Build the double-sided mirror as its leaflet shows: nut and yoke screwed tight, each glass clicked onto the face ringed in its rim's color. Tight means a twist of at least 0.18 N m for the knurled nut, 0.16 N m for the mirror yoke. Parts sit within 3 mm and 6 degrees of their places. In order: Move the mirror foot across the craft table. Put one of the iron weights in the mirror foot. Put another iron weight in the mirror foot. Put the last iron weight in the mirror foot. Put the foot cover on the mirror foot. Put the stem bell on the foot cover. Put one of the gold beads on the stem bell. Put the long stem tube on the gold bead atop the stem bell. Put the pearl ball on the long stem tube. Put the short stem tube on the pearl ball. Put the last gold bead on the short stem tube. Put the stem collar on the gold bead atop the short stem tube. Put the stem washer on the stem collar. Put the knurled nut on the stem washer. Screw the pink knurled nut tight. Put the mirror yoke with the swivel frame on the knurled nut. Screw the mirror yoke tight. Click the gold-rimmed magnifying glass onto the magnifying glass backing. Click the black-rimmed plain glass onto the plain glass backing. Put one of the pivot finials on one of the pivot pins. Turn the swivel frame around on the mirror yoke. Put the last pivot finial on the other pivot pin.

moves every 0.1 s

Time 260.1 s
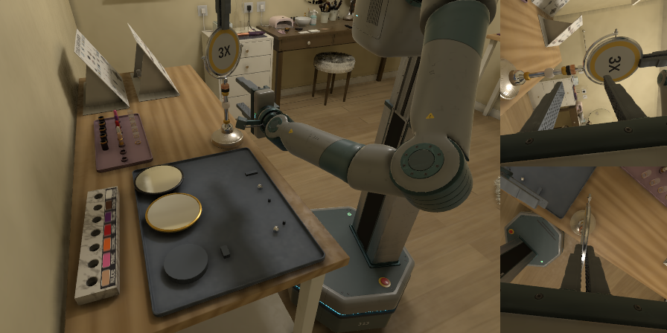C535 R481553508497600499432499573007e497480592 L493591476459500591500400500070e573573350

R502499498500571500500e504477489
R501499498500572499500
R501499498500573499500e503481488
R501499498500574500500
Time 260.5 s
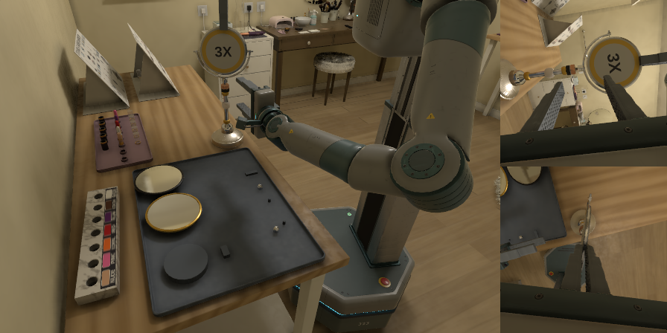C535 R481553507497600501510499599007e499472589 L493591476459500591500400500070e573573350

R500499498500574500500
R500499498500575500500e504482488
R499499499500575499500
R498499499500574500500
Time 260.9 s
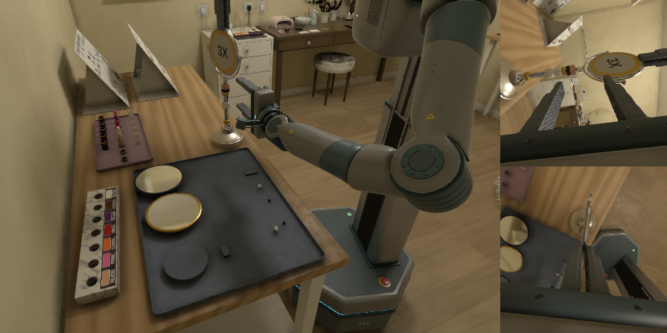C535 R481553506500600503584499555007e500466585 L493591476459500591500400500070e573573350

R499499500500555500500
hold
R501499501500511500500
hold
